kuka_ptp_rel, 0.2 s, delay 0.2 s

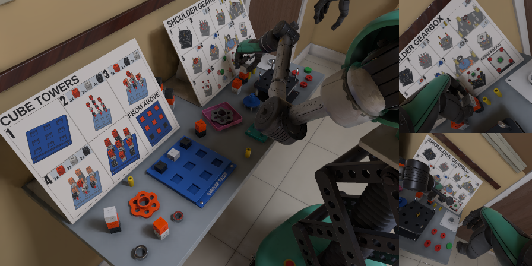R joints 92 74 -89 137 -126 65 -122, 431 -172 1034, 9 2 -100, 97 22 10, 40, tips 15 19 124, 21 74 125, 4 74 125, -12 75 122, -27 77 109. L joints 38 10 -49 88 -8 -82 62, 567 33 873, 15 4 -99, -96 -25 -15, 12, tips 15 -26 124, 15 -63 126, 6 -43 74, -10 -40 66, -22 -39 60. Torso joints 301. Camera -134 738 1519, 57 -41 -71, -58 -82 1

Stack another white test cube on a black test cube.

R: PTP_REL {A1 0.02, A2 -0.07, A3 0.01, A4 0.04, A5 -0.03, A6 0.10, A7 0.08}
R: GRIP(40.3)
L: PTP_REL {A1 -0.66, A2 2.21, A3 1.46, A4 4.62, A5 1.13, A6 -2.47, A7 -1.42}
L: GRIP(0.0)
L: SET_thumb({thumb_x 0.4, thumb_y -5.5, thumb_z -1.5})
L: SET_index({index_x 0.7, index_y 4.9, index_z -1.7})
L: SET_middle({middle_x 0.0, middle_y 0.0, middle_z -1.0})
L: SET_ring({ring_x 0.0, ring_y 0.0, ring_z -1.0})
L: SET_little({little_x 0.0, little_y 0.0, little_z -1.0})
